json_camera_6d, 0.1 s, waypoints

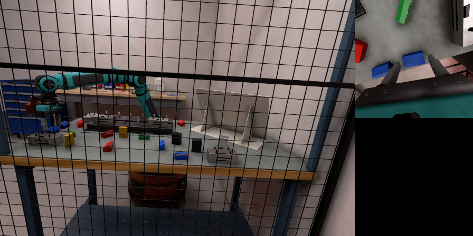R -659 46 904, -5 97 25, -11 24 -96, 73. Base. Camera 346, 6 -97 -25
{"arm": {"position": [-0.659, 0.046, 0.904], "rotation": [0.992, 0.081, -0.096, -0.113, 0.244, -0.963], "gripper": 0.073}, "base": [0.000, 0.000, 0.000]}

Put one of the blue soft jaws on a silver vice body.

{"arm": {"position": [-0.659, 0.064, 0.909], "rotation": [0.992, 0.081, -0.096, -0.113, 0.243, -0.963], "gripper": 0.074}, "base": [0.000, 0.000, 0.001]}
